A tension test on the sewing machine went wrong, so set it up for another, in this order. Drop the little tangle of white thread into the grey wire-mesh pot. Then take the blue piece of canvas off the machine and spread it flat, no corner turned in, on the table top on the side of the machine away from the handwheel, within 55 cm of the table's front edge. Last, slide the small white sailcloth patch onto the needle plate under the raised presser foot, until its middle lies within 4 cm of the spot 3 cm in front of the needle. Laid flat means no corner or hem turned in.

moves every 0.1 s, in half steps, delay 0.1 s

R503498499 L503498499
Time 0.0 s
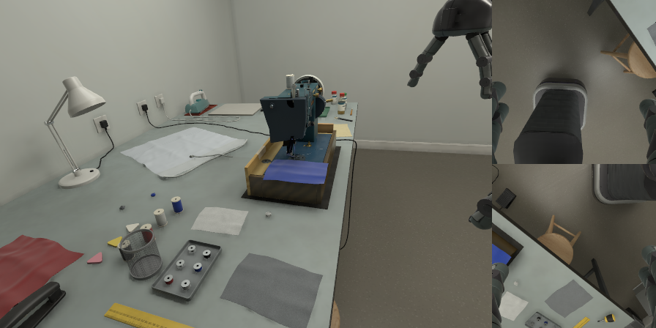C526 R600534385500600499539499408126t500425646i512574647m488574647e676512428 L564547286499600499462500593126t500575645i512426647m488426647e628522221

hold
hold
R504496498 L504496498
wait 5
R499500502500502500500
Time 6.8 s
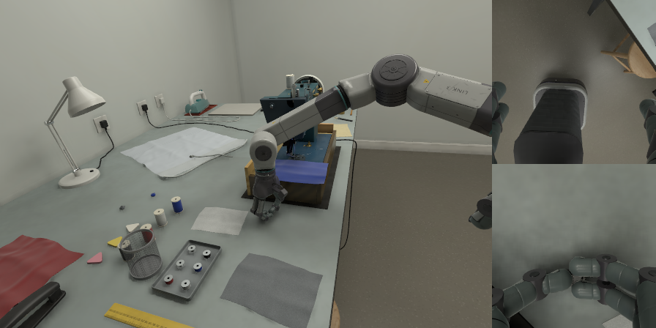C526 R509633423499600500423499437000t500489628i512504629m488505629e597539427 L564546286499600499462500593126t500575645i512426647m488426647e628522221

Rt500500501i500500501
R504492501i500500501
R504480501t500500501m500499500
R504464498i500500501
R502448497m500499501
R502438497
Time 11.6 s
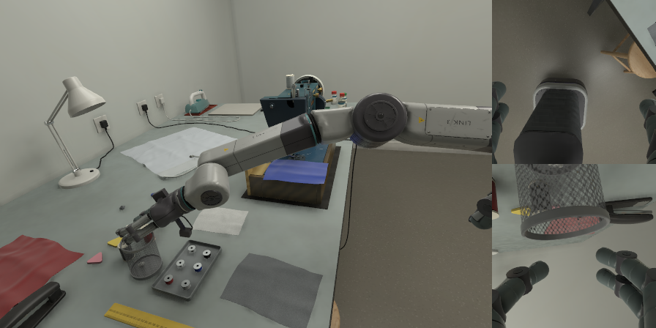C526 R424600381409542505490489401086t500446649i512549650m488549650e569550387 L564546286499600499462500593126t500575645i512426647m488426647e628522221

Ri500516497m500516497
Rt500495499i500510498m500509498
Rt500498499
Ri500503499
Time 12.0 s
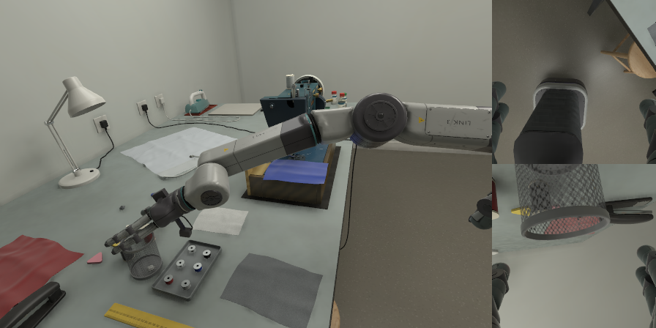C526 R424600381409542505490489401126t500426646i512573647m488573647e569550387 L564546286499600499462500593126t500575645i512426647m488426647e628522221

hold
hold
hold
hold
R534476511502500497500t500506500i500494500m500494500
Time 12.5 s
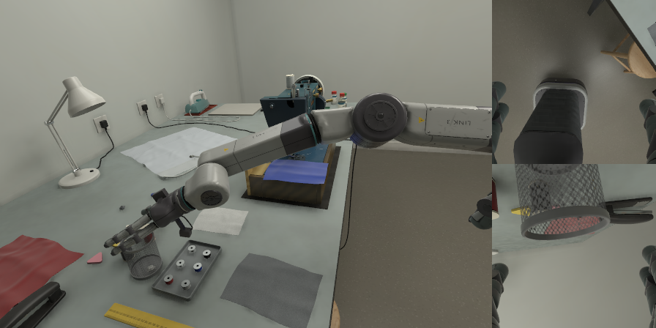C526 R424600381409542505489489401126t500425645i512574647m488575647e569550387 L564546286499600499462500593126t500575645i512426647m488426647e628522221

R564462527503502492500t500512500i500489500m500488500
R592460539505508479500t500512500i500489500e541400533 Le497504505
R610476541508514464500t500509500i500489500m500490499e542416531
R616488546512518455500t500507500i500489500m500490500
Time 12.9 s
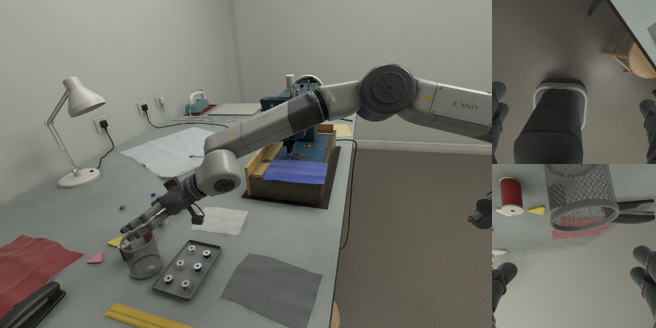C526 R438594387414551509485492401108t500437646i512562647m488563647e578529394 L564546286499600499462500593126t500575645i512426647m488426647e628522221

R614500549513518453500t500505500i500489500m500489500e536456532
R611500550514518451500t500505500i500489500m500489500e533470533
R615496552516518453500t500506500i500489500m500489500e528478526
R619500550516520453500t500507500i500489500m500489500e523486523
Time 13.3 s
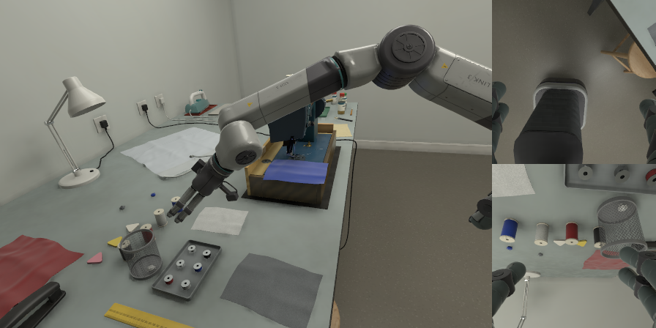C526 R461595398437574524473508404088t500444646i512549647m488549647e587519402 L564546286499600499462500593126t500575645i512426647m488426647e628522221

R617502549517520454500t500508500i500496500m500491500e519488515
R614498546517522454500t500509500i500495500m500495500e512490508
R615500545519522455500t500509500i500496500m500497500e507498507
R618496547519522455500t500499500i500500499m500499500e508494506
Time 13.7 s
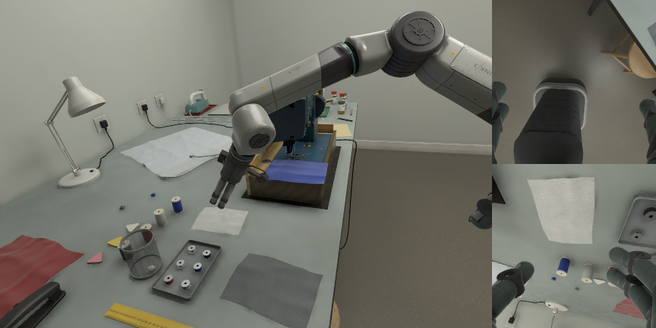C526 R485595409467585540466529411069t500454646i512541647m488540647e593515406 L564546286499600499462500593126t500575645i512426647m488426647e628522221

R626496550520520453500t500505500i500493499m500492499e510496510
R620496548521520456500t500502500i500499500m500499500e506502509
R616506546522520457500t500504500e499504502
R617522549523520460500t500503499
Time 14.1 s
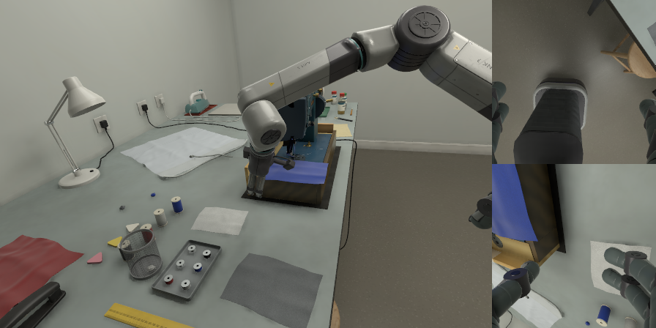C526 R511596419500584555466552421062t500458646i512537646m488536647e597514410 L564547286499600499462500593126t500575645i512426647m488426647e628522221

R614534546522518464500t500502500
R594538540516514472500
R569532530512510479500
R536516515
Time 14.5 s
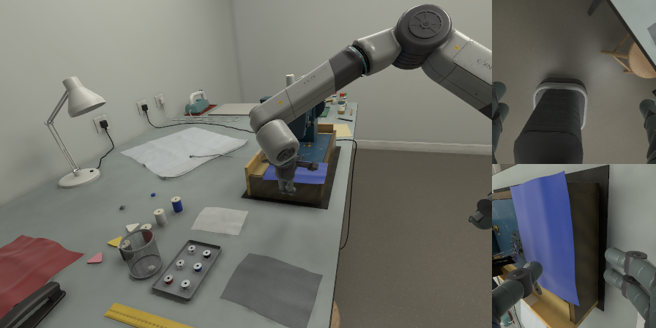C526 R532603428524573564472568433061t500460646i512538647m488538647e597514411 L564546286499600499462500593126t500575645i512426647m488426647e628522221

R515504503
R504496498
hold
hold
hold
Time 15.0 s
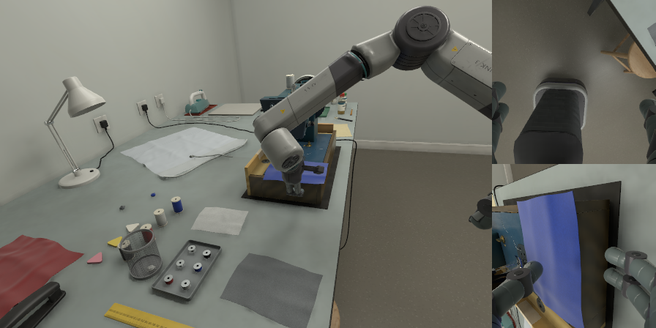C526 R535605430527571565473570434061t500460646i512538647m488538647e597514411 L564546286499600499462500593126t500575645i512426647m488426647e628522221

R500496500
hold
R500496500
hold
hold
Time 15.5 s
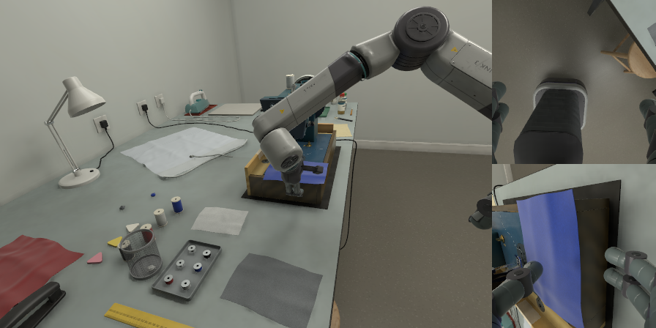C526 R534605430527571565473570434061t500460646i512538647m488538647e597514411 L564546286499600499462500593126t500575645i512426647m488426647e628522221

hold
R506510512
R509522523
R510528528
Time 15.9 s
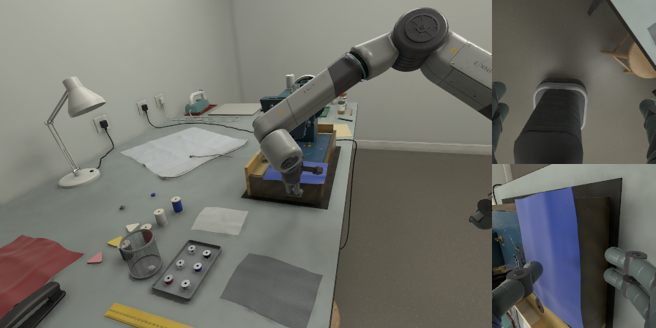C526 R535607432527571565473570434061t500460646i512538647m488538647e597516412 L564546286499600499462500593126t500575645i512426647m488426647e628522221

R509526526
R508526517
R504524508
R497516491500500500500
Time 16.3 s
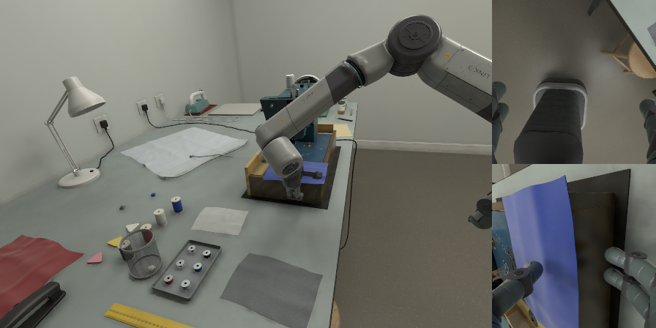C526 R535614436527571565473570434061t500460646i512538647m488538647e596519413 L564546286499600499462500593126t500575645i512426647m488426647e628522221

R491506477
R488498468
R490494469t500502500
R498478489
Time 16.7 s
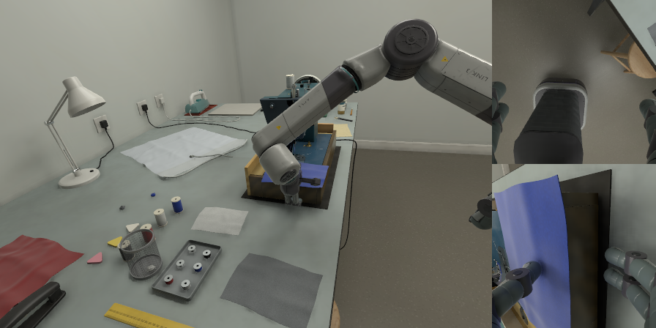C526 R533615431527571565473570434061t500460646i512538647m488538647e592519410 L564547286499600499462500593126t500575645i512426647m488426647e628522221

R507462507
R509466511
hold
hold
